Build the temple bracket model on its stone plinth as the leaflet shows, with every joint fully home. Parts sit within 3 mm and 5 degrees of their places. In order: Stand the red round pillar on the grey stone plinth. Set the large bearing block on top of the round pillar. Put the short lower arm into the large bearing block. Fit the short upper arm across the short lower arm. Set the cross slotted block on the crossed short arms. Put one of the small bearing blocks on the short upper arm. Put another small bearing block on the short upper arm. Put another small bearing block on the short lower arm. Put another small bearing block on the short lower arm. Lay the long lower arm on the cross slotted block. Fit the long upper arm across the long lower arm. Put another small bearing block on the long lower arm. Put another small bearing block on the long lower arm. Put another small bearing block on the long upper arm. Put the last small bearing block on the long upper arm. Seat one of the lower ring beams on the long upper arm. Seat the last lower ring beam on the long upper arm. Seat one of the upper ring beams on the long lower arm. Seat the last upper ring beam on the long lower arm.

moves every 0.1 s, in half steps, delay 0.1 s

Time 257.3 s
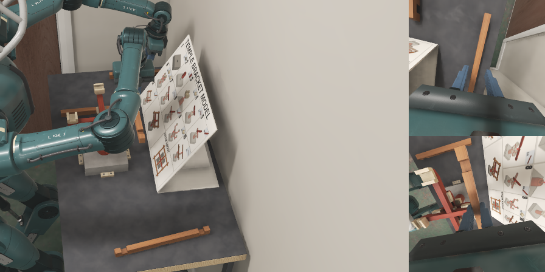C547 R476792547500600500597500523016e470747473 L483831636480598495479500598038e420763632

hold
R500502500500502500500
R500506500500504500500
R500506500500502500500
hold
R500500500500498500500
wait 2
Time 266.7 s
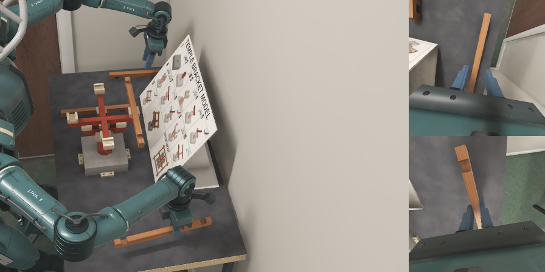C547 R511832463500600500534500406016e455767413 L483831636480598495479500598038e420763632

hold
hold
hold
R500486502500496500500
R498472502500492500500
R497450505500486500500
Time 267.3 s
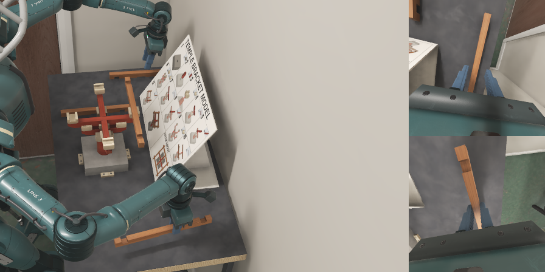C547 R511829463500600500536500407016e455766413 L483831636480598495479500598038e420763632

R492436506500482502500
R484416515500476500500e498466500
R474404525500470500500e496460499
R461404536500468500500
R449414546500466502500
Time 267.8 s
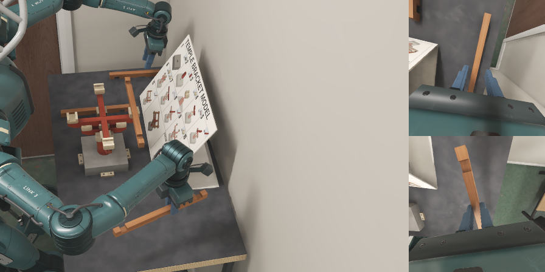C547 R507809467501600501554500416016e455759413 L483831636480598495479500598038e420763632

R440426554500466502500
R435436559500466502500
R432444564500468500500
R429450570500468500500
R425460575500466502500
